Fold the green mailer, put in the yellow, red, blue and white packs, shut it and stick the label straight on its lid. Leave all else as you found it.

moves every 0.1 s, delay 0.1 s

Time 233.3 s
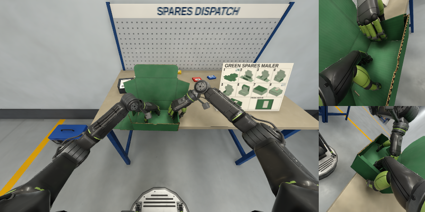C545 R526624352497600499401497487023t515529624i521567625m504565625r488565622l472567609e591587297 L489629354500600501429500430080t515500624i521406626m504405625r487405621l473408608e417604290 E500545

L497463500502505500500t500488500i500510500r500512500l500512501
Ri501500500m500501500r500499500l500499500 L493474500504512501500t500489500i500510500m500512500r500512500
Rt501515496i499494498m500497499r500497500l500497500 L489486500506516501500t500490500i500511500m500512500r500511500l500505500
Rt502527490i499488496m500494498 L488490501507518500500t500494499i500504499m500502499r500504500l500501500
Rt503531487i499485495m500492497 L488492502507518501500t502475494i499514497m500507498r500504500l500504500
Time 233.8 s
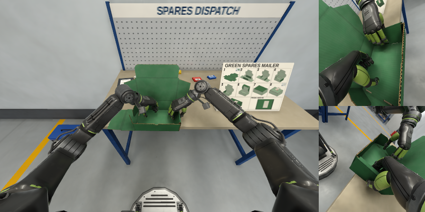C545 R526624351497600499401497487021t516529624i521566625m504565624r488564622l472566609e591587296 L486618354499600506419503441044t515482624i521423626m504423626r487424622l473422610e414599292 E500545

Rt502518493m500496499 L488493502506518501500t500497499i500504499m500502499
Rt502508497i500491498m500496499r500498500l500498500 L489493502506518501500t501483496i499512498m500508499
Rt501503500i500494499m500498500 L489494502506517501500t499511503i500496501m500501501
Rt501499500i500497499m500499500 L490494501506518501500i500496501
Rt500497501i499498499m500501500 L489495501507518501500m500498501
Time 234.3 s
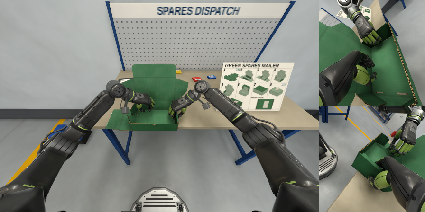C545 R526624351497600499401497487005t516541621i521562624m504560624r488560622l473562609e591587296 L480614356502598518404507473019t516467622i520434624m504430624r487428622l473426610e409595292 E500545

Rt500497502i500498500m500499501r500498500l500498500 L489495502507518501500
Rt500497502i500499500m500500501 L489495502506518501500
Rt500498501i500499500m500500501 L490494502506518501500
Rr500498500l500498500 L489495501506517501500
Ri500499500 L489495501506517501500
